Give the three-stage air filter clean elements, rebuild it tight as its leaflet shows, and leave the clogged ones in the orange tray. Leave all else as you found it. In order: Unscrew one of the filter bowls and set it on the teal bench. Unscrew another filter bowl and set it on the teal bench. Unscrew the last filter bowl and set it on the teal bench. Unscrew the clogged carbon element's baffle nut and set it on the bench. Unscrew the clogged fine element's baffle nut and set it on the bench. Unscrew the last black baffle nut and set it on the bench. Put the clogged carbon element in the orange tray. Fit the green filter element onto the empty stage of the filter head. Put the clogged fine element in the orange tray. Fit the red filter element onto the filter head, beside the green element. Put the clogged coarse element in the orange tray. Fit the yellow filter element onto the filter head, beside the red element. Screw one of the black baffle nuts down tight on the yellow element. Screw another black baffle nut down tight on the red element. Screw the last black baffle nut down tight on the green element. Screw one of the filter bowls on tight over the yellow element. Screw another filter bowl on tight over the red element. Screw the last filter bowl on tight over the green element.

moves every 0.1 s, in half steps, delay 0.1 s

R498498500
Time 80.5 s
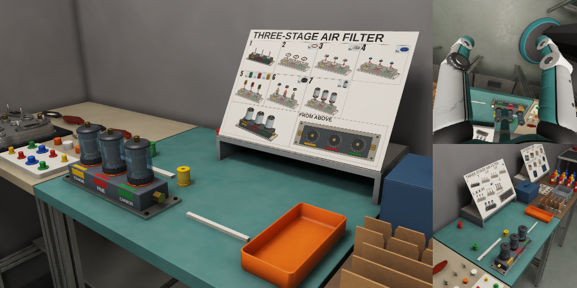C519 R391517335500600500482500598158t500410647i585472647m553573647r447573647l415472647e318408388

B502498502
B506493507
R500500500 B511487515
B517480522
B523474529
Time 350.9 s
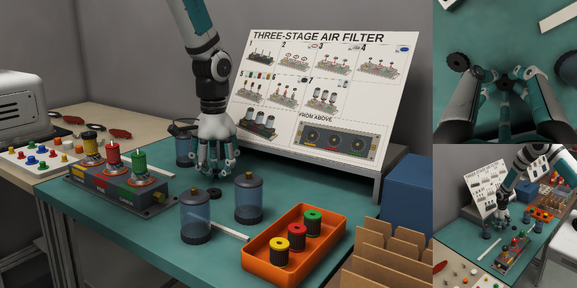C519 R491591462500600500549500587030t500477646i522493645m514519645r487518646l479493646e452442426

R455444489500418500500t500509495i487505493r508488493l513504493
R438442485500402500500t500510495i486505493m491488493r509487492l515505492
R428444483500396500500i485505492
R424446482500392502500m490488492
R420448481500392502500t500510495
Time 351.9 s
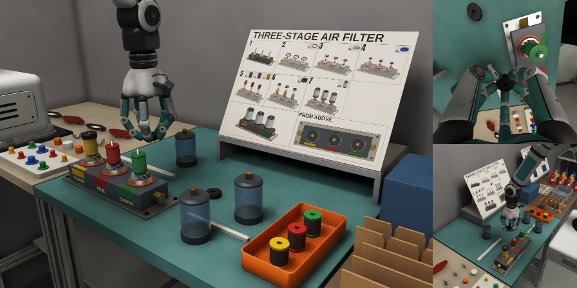C519 R453563454500600500402500520029t500478645i522493645m513519645r487518646l479493646e424415411

R424468482500394502500
R434480482500396502500
R452496486500412500500
R469510491500432500500
R484516496500462502500
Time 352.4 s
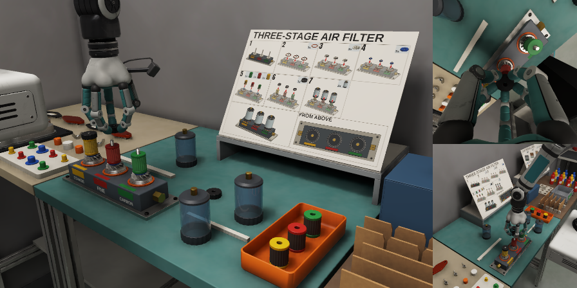C519 R435558450501600500424501435029t500478645i522493645m513519645r487518646l479493646e412408402

R497516497500488502500
hold
R501502496
hold
hold
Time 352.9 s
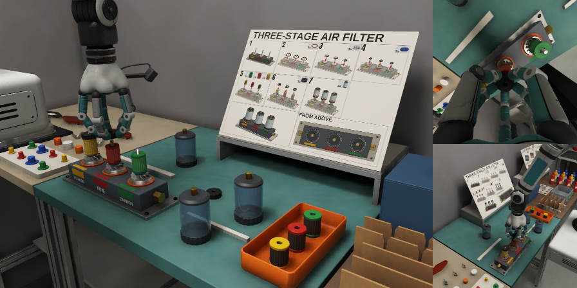C519 R434561450500600500432500427029t500478645i522493645m513519645r487518646l479493646e413409405

hold
hold
hold
R503498497
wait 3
R500502498
R499506498
R499508498
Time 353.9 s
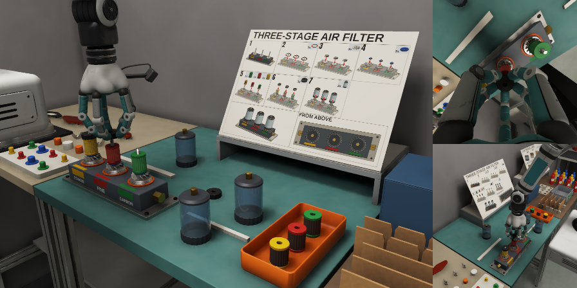C519 R435561450500600500432500427029t500478645i522493645m513519645r487518646l479493646e413409405

R501508496
R501506496
R501504496
R500502498m491488493r509486492
hold
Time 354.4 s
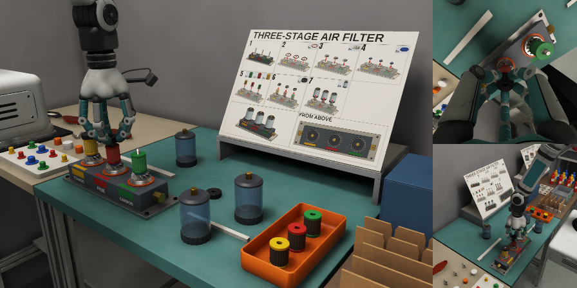C519 R434563450500600500432500427029t500478645i522493645m513519645r487518646l479493646e414410407

hold
hold
R501502496500502500500
R501506496500506500500
R500506498500518500500
R500502498500536500500
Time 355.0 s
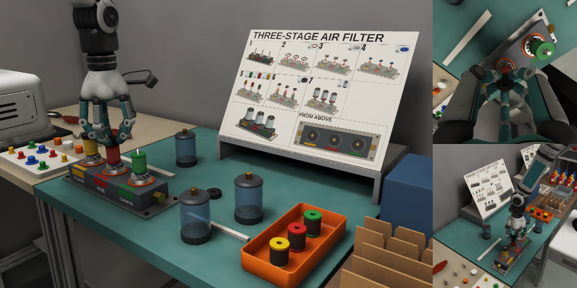C519 R434564450500600500430500428029t500478645i522493645m513519645r487518646l479493646e414411408

R500500498502566500500
R500500498502592500500
R500500498500602500500
R500500498500602500500
R500500498500604500500
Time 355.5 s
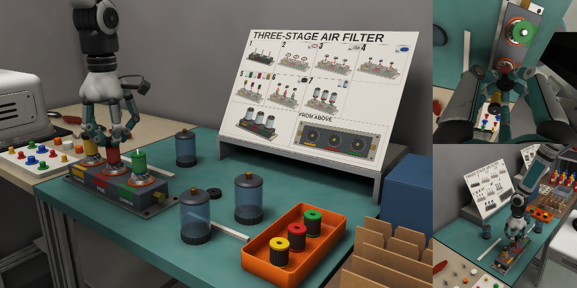C519 R434565450500600500401500487029t500478645i522493645m514518645r487518646l479494645e415411409

R500500498500604500500
R500500498500604500500
R500500498500604500500
R500500498500604500500
R500500498500604500500
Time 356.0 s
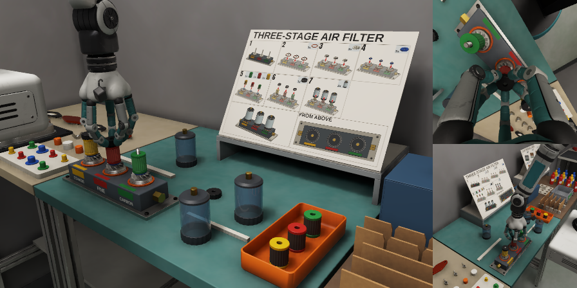C519 R434565450500600500434500575029t500478645i522492645m514518645r487518646l479494645e415411409

R500500498500604500500
R500500498502604500500
R500500498502604500500i485507492r508486492l515503492
R500500498500604500500
R500500498500604500500
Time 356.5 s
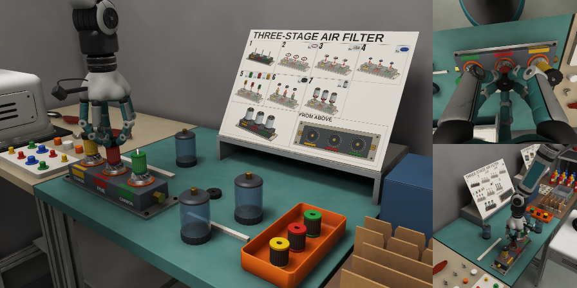C519 R434565450500600500527500596029t500477645i522493645m514518645r487518646l479493645e415411409

R500500498500604500500
R500500498502604500500
R500502498502602500500
R500500498500604500500
R500500500500604500500
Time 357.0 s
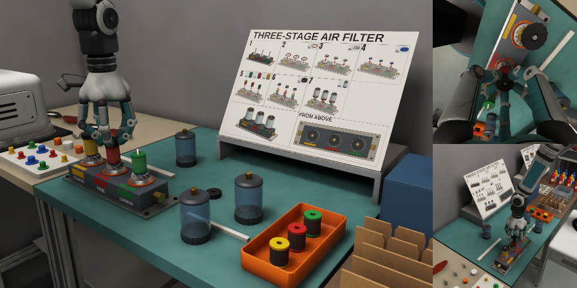C519 R434565450500600500595500531029t500477645i522493645m513518645r487518646l479493645e415411409

R500502500500604500500
R500500498500604500500
R500500498500604500500i486505492l515505492
R500502498500604500500
R500500498500604500500
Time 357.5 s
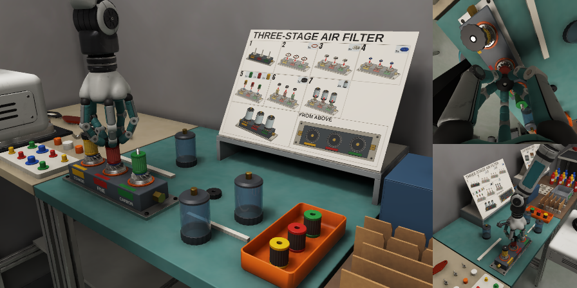C519 R434565450500600499578500437029t500478645i522493645m513519645r486518646l479493645e415411409

R500500498500604498500
R500502498500604498500
R500500498500596500500
R500500498500560500500
hold
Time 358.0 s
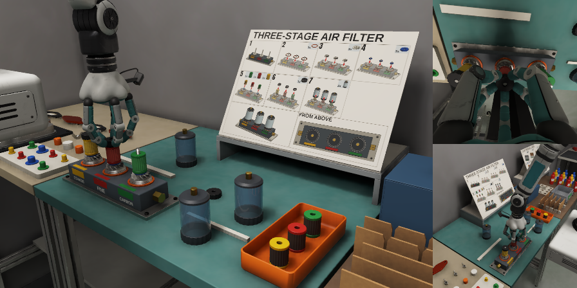C519 R434565450500600500493500400029t500478645i522493645m513518645r487518646l479493645e415411409

hold
hold
Rt500505498i492502497m495494497r505493497l508502497
R500500498500494500500t500501500i499500500m500499500r500499500l501500500
R501502496500492500500t500499500i501500500m500501500r499500500l499500500
R501502496502494500500r500500499
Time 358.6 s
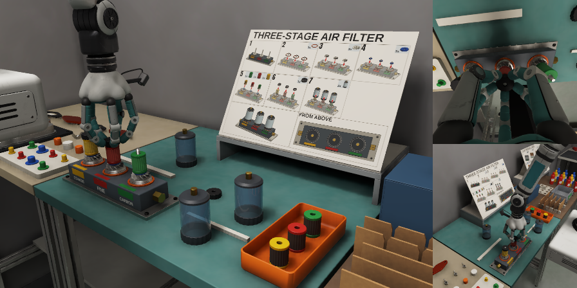C519 R434565450500600499485499401031t500477646i522493645m514519646r486519646l478493646e415411409

R501502496500492500500t500499499i501500499m501500499r500501499l499500499
R501500496500484500500t500499500i501499500m501501500
R501500496500450500500t500498500i502499500m502501500r499502500l498500500
R501498496500414500500t500498500
R500498498500398500500l499500500
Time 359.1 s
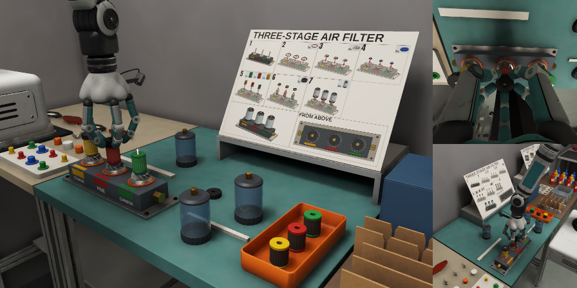C519 R434565450500600500505500400035t500475646i524492645m515521646r485520646l476492646e415411409

R500498498500396500500m500501500r499502500l499499500
R500498498500396500500t500499501i501500501m501502501l498499501
R501498496500396502500t500498501i502499501r499502501
R501498496500396502500
R501500496502396500500l499500500
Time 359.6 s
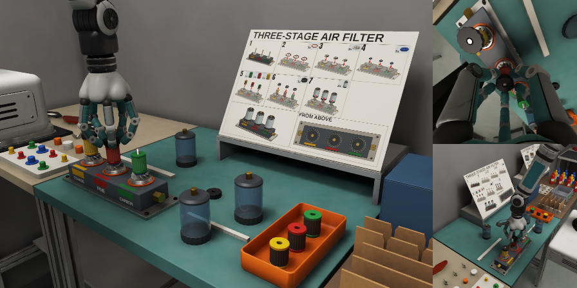C519 R434565450500600499586500449040t500472646i526492646m516522646r483523646l474491646e415411409

R500500498502394500500
R500498498500394500500
R500498498500396500500
R501498496500396500500
R501498496500396500500
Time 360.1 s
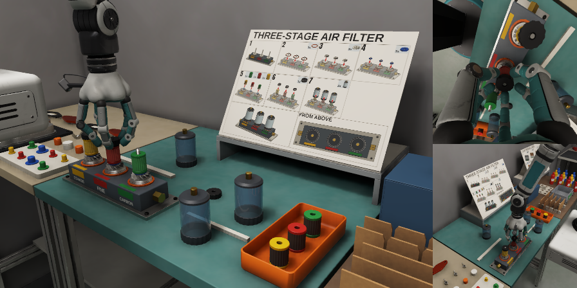C519 R434565450500600500590500544041t500471646i527491646m517523647r483523647l473491646e415411409

R500498498500396500500
R500498498500396500500
R501498496500396500500
R501498496500396500500
R500498498500396500500
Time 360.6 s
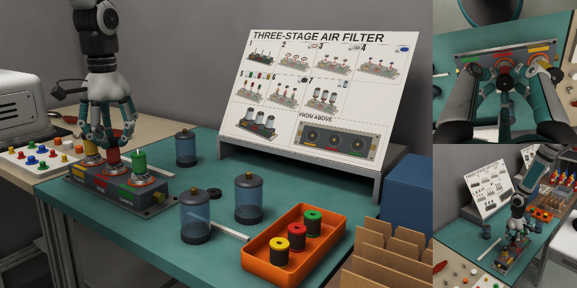C519 R434565450500600500512500599041t500471646i527491646m517523647r483523647l473491646e415411409

R500498498500394500500
R500500498500394500500
R501500496500396500500
R501498496500396500500
R501498496500396500500
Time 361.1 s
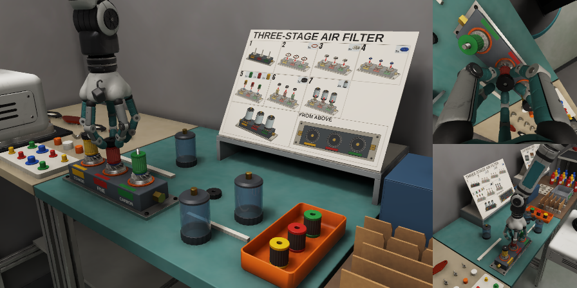C519 R435565450500600500423500564041t500471646i527491646m517523647r483523647l473491646e415411409

R500498498500396500500
R500498498500396500500
R500498498500396500500
R501498496500422500500
R501498496502466500500
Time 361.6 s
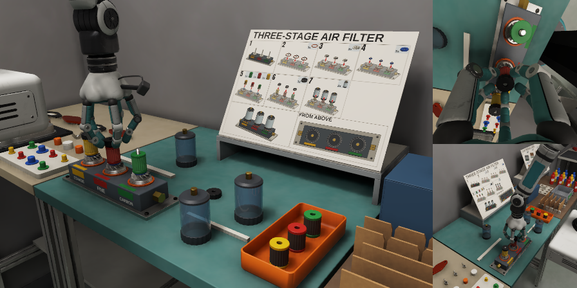C519 R435565450500600499405500470041t500471646i527491646m517523647r483523647l473491646e415411409

hold
R499498498500500500500
hold
hold
R501500496500502500500t500503500i498501500m498497500r503497500l503501500
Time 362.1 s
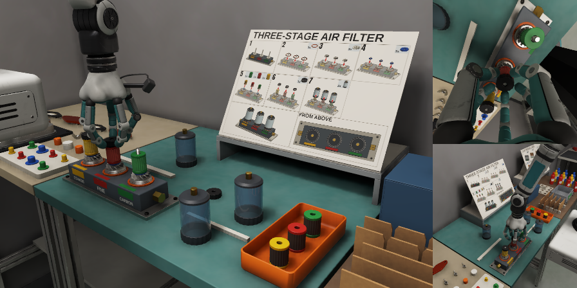C519 R434565450500600500410500456041t500471646i527491646m517523647r483523647l473491646e415411409

R501500496500506500500t500504500i494502500m497496500r503496500l504501500
R501498496500508500500t500504500i496501500m497496500r503495500l504501500
R500498498500510500500t500504500i496501500m497496500r503495500l504501500
R500498498500518500500t500501500i499500500m499499499r501498499l501500500
R500498498502530500500t500505498i493503497m495493496r505493496l508502497
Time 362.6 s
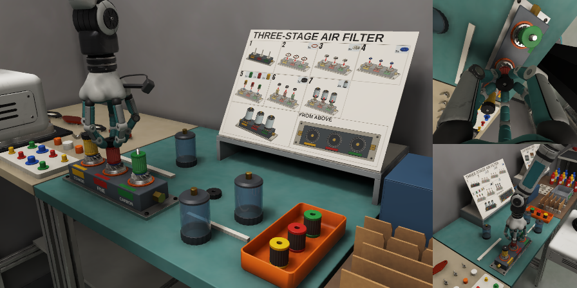C519 R434565450500600499408500461033t500475647i524492647m515520647r486520648l476492647e415411409

R501500496502554500500t500510495i486505493m490488492r509487492l514504493
R503498497500582500500t500513493i482507490m488485490r511484490l518505490
R500498498500598500500t500512494
R500498498500602500500i484505491
R500496498500604500500m490485491l516506492
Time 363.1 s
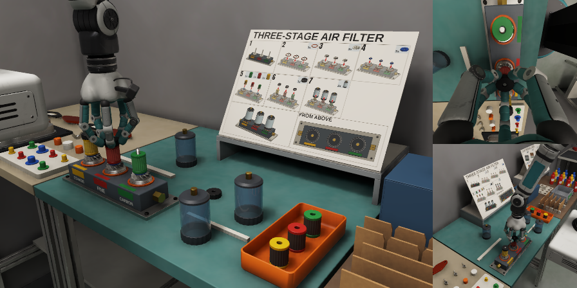C519 R434565450500600500402500520030t500477646i522493646m513519646r486519646l478493646e415411409

R500496498500604500500
R502498499500604500500l516506491
R502498499500604500500
R501496496500604500500
R501496496500602500500
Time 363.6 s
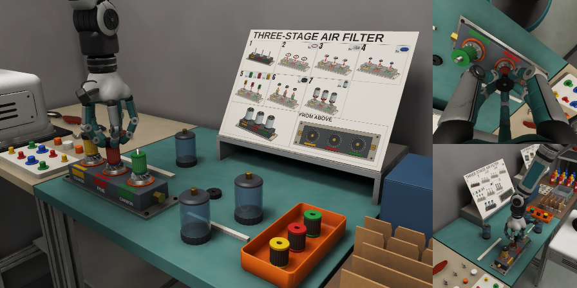C519 R434565450500600500463500593030t500477646i522493646m514519646r487519646l478493646e415411409

R501498496500602500500
R501498496500604500500
R501496496500604500500
R501498496500604500500
R501498496500602500500
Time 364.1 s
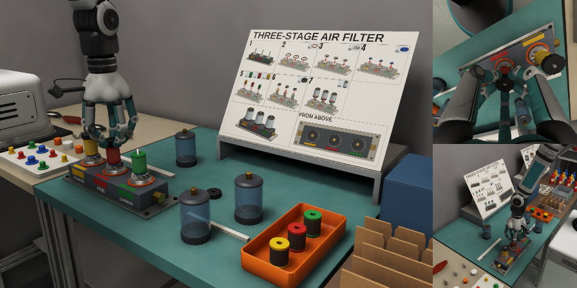C519 R434565450500600500556500583030t500477646i522493646m514519646r487519646l478493646e415411409

R501496496500602500500
R501498496500604500500
R501498496500604500500
R501496496500604500500
R500498498500604500500
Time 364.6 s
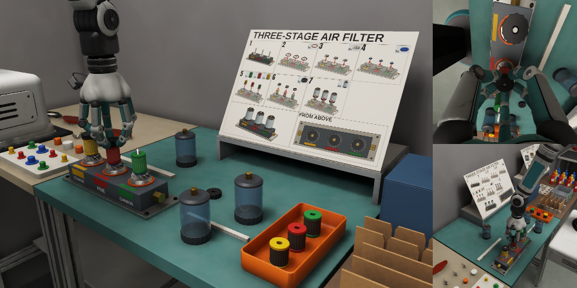C519 R434565450500600500600500499030t500477646i522493646m514518646r487518646l478493646e415411409

R500498498500602500500
R501496496500602500500
R501498496500604498500
R500498498500604498500r512487490
R500496498500602500500
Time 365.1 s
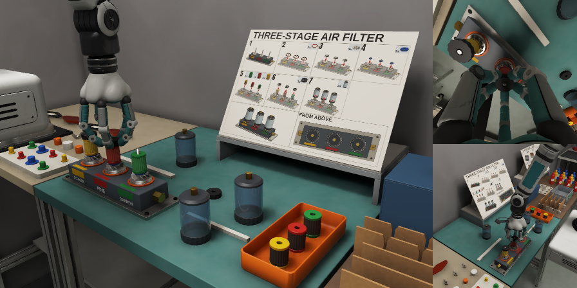C519 R435566450500600500554500416030t500477646i522493646m513518646r486518646l478493646e415411409

R500498498500602500500
R500498498500576500500
R500496498500534500500
hold
hold
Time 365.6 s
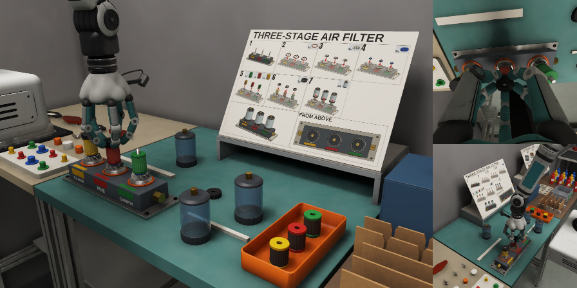C519 R434566450500600500484500401030t500477646i522493646m513518646r487519646l478493646e415411409

Rt500508496i489504494m493490494r508490494l511504494
R501498496502496500500t500502499i497501499m498497499r502497499l503501499
R501498496502494500500t500499500i500499500m501500500r500501500l499500500
R501498496500494500500i500499500m501500500
R500498498500494500500t500499500i501500500m501500500r500501500
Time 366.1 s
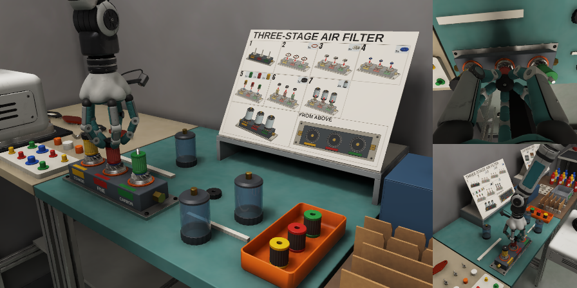C519 R435565450500600500487500401033t500475646i523492646m514520647r485520647l476492646e415411409

R500498498500486500500i501500500m500501500l500500499
R501498496500450500500t500497499i503499499m501502499r499502499l498499499
R501498496500414500500t500498499r499502499
R501498496500400500500t500499500i502499500m502502500r498502500
R500498498500396500500t500499501l498500501
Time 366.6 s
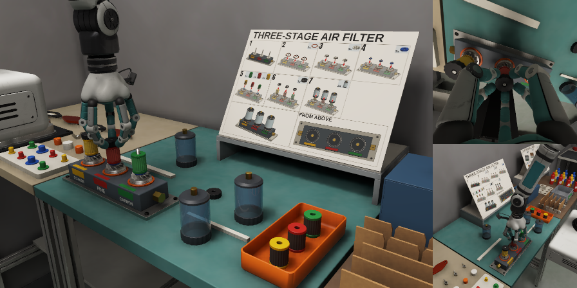C519 R435565450500600500533500406037t500473645i525492645m515521646r485522646l475492645e415411409

R500500498500394500500i501500501m501502501
R501500496500396500500t500499501i501500501r499501500l499500501
R501498496500396500500t500499500m501501500
R500498498500396500500t500499500i501500500
R499498498500396502500
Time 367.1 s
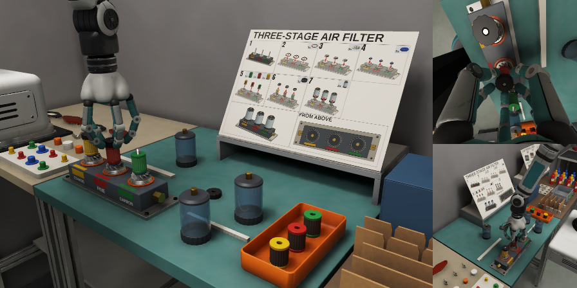C519 R435565450500600500597500476041t500472646i527491647m517523647r483523646l473491646e415411409

R500498498500396502500
R501498496502396500500
R501500496502394500500
R501498496500394500500
R500498498500396500500
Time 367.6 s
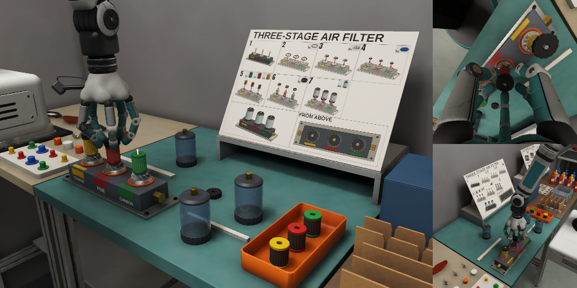C519 R435565450500600500572500569042t500471646i528491646m517523646r483523646l473492646e415411409

R500498498500396500500
R500500498500396500500
R500498498500396500500
R501498496500396500500
R501498496500396500500
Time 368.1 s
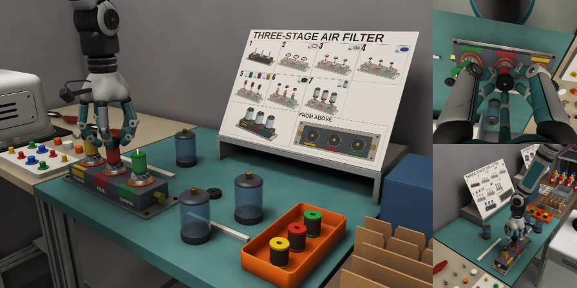C519 R435565450500600500482500598042t500471646i528491646m517523646r483523646l473492646e415411409

R501498496500396500500
R500498498500394500500
R499500498500394500500
R499500498502396500500
R501498496502396500500
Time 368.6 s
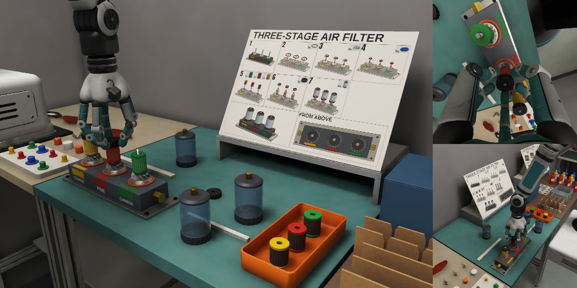C519 R434566450500600499407500538042t500471646i528491646m517523646r483523646l473492646e415411409

R503498497500396500500
R501498496500396500500
R500498498500424500500
R500498498500466500500
hold
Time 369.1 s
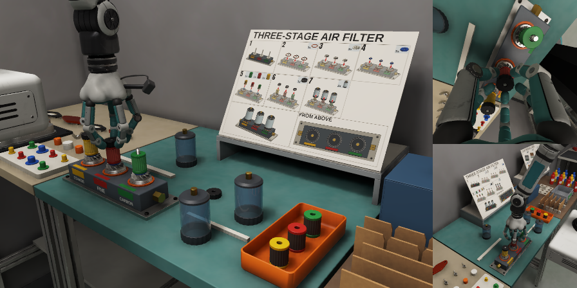C519 R435565450500600500410500457042t500471646i528491646m517523646r483523646l473492646e415411409

hold
R501498496502504500500t500502500i499500500m499499500r501499500l502500500
R501498496500508500500t500505500i495501500m497496500r503496500l505501500
R501498496500510500500i492502500r505493500
R500500498500512500500t500505500i496501500m497496500r503496500l505502500
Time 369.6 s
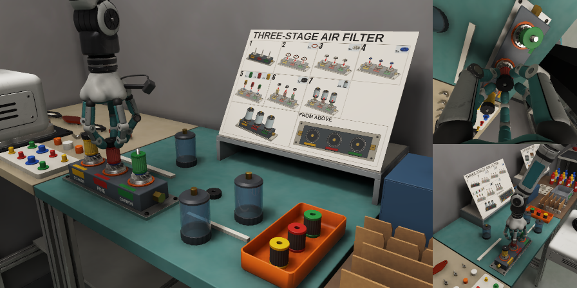C519 R435565450500600499409500459037t500474646i525492647m516521647r484521646l476492647e415411409

R500500498500522500500t500505500i495502500m497496500l505502500
R500498498500538500500t500502500i500501500m499498500r499500500l500500499
R501498496500566500500t500504498i493503497m495495497r504493497l507502497
R501500496500590500500t500508495i486505492m491489492r509486492l514504492
R500500498500600500500t500511494i483506491m489486491r511484490l517505491
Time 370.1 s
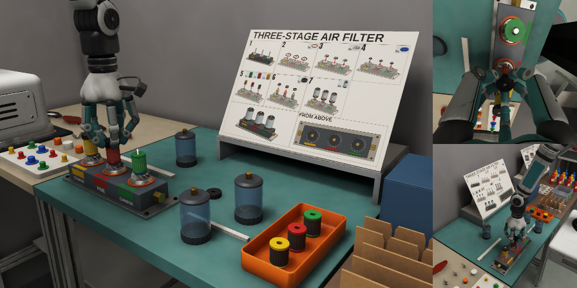C519 R435565450500600500400500499031t500477647i522493647m514519647r486520647l478493647e415411409

R500498498500602498500t500512493i482506490m489486490r511484489l518505490
R500498498500604498500t500511494r511484490l517505491
R500498498500604500500
R500498498502604500500m489487491
R500498498502604500500i483507490
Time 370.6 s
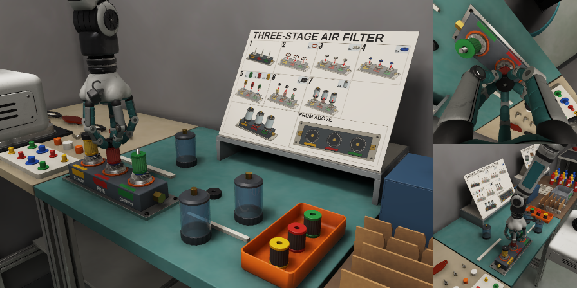C519 R434566450500600499443500582029t500478646i521492646m514518646r487518646l479493646e415411409

R500498498500604500500
R500498498500602500500
R500498498500602500500
R503498497500604500500
R503498497500604500500
